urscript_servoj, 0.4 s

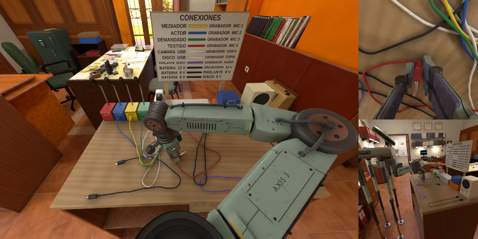R joints 61 107 -81 139 100 -93 141, 552 17 23, 9 -19 -98, 88 47 0, 15. Torso joints 617. Base. Head 0 41. Camera 240 0 504, 75 0 -66, 0 -100 0
servoj([1.0578, 1.8625, -1.4114, 2.4231, 1.7523, -1.6206, 2.4602])
rq_move(223)
set_torso([0.617])
set_base([0.000, 0.000, 0.0000])
set_head([0.0009, 0.7191])

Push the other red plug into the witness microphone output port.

servoj([1.0590, 1.8634, -1.4052, 2.4203, 1.7560, -1.6235, 2.4482])
rq_move(237)
